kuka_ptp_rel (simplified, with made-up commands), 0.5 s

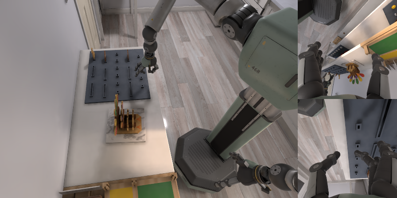R joints -22 105 -22 113 -50 -8 138, 295 -553 108, -6 -12 -99, 90 -43 0, 37, tips 0 -28 145, 23 81 144, 0 26 147, -23 80 143. L joints 91 67 -115 139 -48 -12 -14, 354 160 184, 10 -41 -91, 97 24 0, 126, tips 0 76 145, 23 -74 147, 0 -74 147, -23 -74 147. Torso joints 842. Base. Camera 760 133 954, -34 -48 -81, -85 53 4

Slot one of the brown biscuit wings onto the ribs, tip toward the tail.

R: PTP_REL {A1 3.18, A2 2.76, A3 -7.71, A4 -1.83, A5 5.37, A6 2.81, A7 -2.72}
R: GRIP(36.3)
R: SET_index({index_x 0.0, index_y 5.1, index_z -4.0})
R: SET_ring({ring_x 0.0, ring_y 6.0, ring_z -4.8})
L: PTP_REL {A1 0.00, A2 -0.01, A3 0.00, A4 -0.05, A5 0.01, A6 0.04, A7 -0.03}
